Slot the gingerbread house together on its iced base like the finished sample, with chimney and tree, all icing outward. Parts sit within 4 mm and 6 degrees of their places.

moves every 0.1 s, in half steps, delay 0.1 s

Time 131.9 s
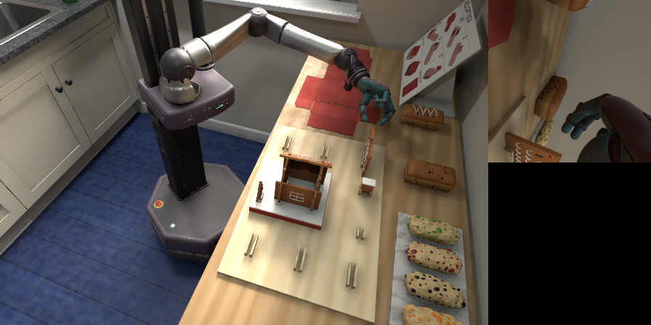C548 R600668444477537410597498474037t515521624i523573625m506573625r490540566l478539560e509633540

hold
hold
hold
R494502489
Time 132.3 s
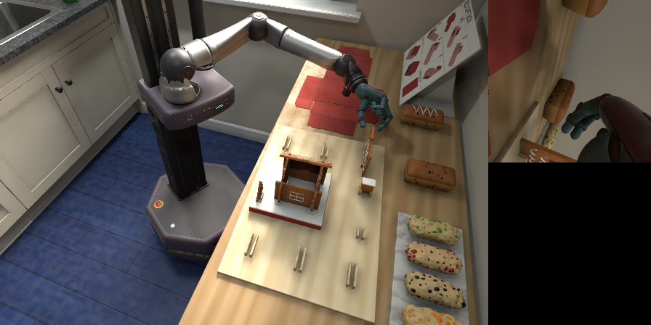C548 R600672444477538410597498474037t515521624i523573625m506573625r490540566l478539560e509635540

R492504479
R487510466
R486514460t500506500i500494500m500494500
R486514460t500504500i500496500m500496500
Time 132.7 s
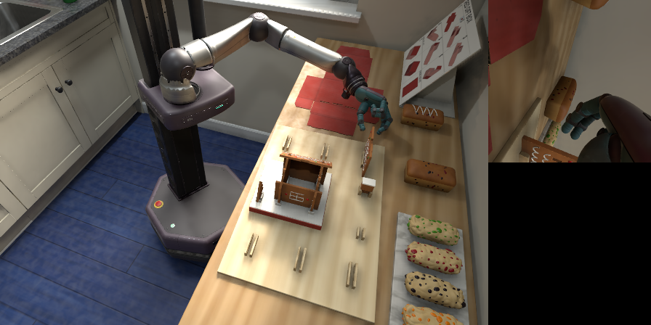C548 R599673440477538410597498474036t515521624i523572625m506573625r490540566l478539560e510636539

R490510467t501507499m500497499r500500499l501500499
R494506481t500504500i500496500m500495500r500501500l501500500
R497502493i500495500
Rt500502500i500495500m500495500
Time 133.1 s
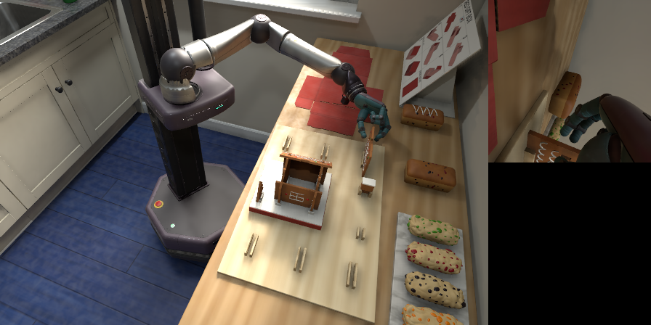C548 R598676435477538410597498474023t515528624i524566625m506566625r490540566l479539559e511636537

Rt500504500i500495500m500495500
Ri500495500m500495500r500499500
Rt500503500i500495500m500495500
Rt500504500i500495500m500495500
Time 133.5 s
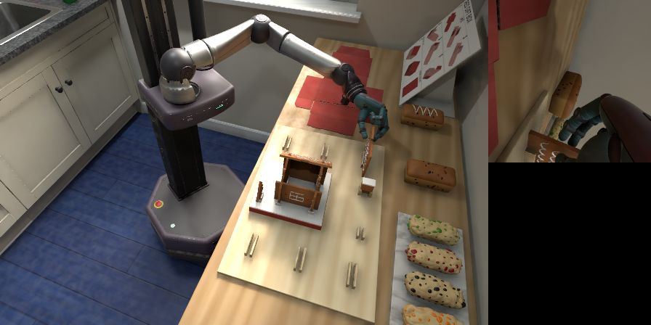C548 R598676435477538410597498474013t515532624i524560625m506560625r490540566l479539560e512637537

Ri500495500m500495500
Rt500504500i500495500m500495500
Rt500504500i500494500m500495500
Rt500502499i500498499m500499499
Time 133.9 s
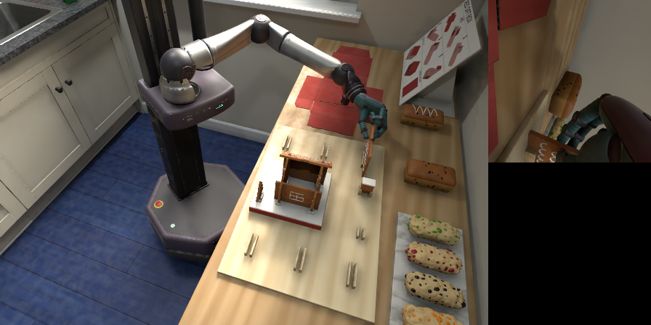C548 R598676435477538410597498474004t515535624i524554626m506554626r490540566l479539560e512637537

Rt501510496i499496497m500496497r500501498l500500498
Rt502518493i498493496m499493495r500500497
Rt502521492i498491496m499491495r500500497l500500497
Rt502519493r500500497
